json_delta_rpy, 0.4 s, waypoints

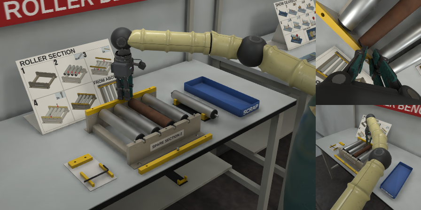R 809 352 118, 0 0 -100, -70 71 0, 18. Camera -442 853 783, 78 -41 -47, -46 -89 -1

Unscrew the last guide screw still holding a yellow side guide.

{"arm": {"position": {"x": -4.2, "y": 6.0, "z": 0.6}, "rotation": {"roll": 0.0, "pitch": 0.1, "yaw": -31.1}}}
